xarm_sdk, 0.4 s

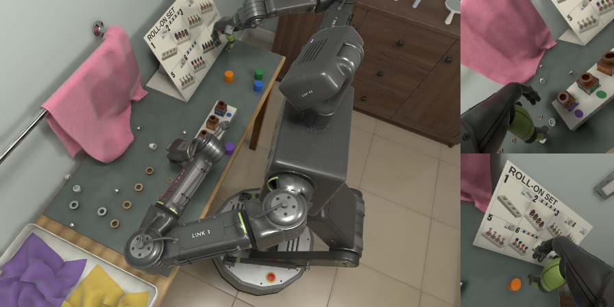R 351 -426 983, 0 1 -100, 91 -42 -1, 33, tips 15 23 124, 23 71 125, 6 71 125, -10 41 66, -21 39 60. L 351 30 901, 0 0 -100, -95 31 0, 54, tips 15 -12 124, 24 -81 125, 7 -81 125, -10 -40 66, -22 -39 59. Base. Camera 141 491 1836, 7 -49 -87, -97 -25 6
right.set_servo_cartesian([351.1, -426.4, 982.8, -179.7, -0.2, 65.0])
right.set_gripper_position(291)
right.move_thumb(15.1, 22.9, 124.4)
right.move_index(23.4, 70.7, 125.1)
right.move_middle(6.3, 70.8, 125.0)
right.move_ring(-9.7, 40.6, 65.7)
right.move_little(-21.3, 39.2, 59.6)
left.set_servo_cartesian([350.7, 30.1, 901.3, -179.8, 0.3, -108.1])
left.set_gripper_position(478)
left.move_thumb(15.1, -12.2, 124.1)
left.move_index(23.6, -81.3, 125.2)
left.move_middle(6.8, -81.2, 125.0)
left.move_ring(-10.3, -40.1, 65.7)
left.move_little(-21.5, -38.7, 59.4)
base.move(0.0, 0.0, 0.0)

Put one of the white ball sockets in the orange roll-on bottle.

right.set_gripper_position(292)
right.move_thumb(15.2, 22.7, 124.4)
right.move_index(23.6, 70.4, 125.0)
right.move_middle(6.3, 71.1, 125.8)
right.move_ring(-9.7, 40.6, 65.5)
right.move_little(-21.1, 38.6, 59.3)
left.set_servo_cartesian([351.8, 30.3, 899.8, -179.8, 0.3, -108.1])
left.set_gripper_position(496)
left.move_thumb(15.2, -7.2, 125.1)
left.move_index(22.6, -88.3, 126.2)
left.move_middle(5.8, -71.2, 121.0)
left.move_ring(-10.3, -40.1, 65.0)
left.move_little(-21.2, -39.1, 58.7)
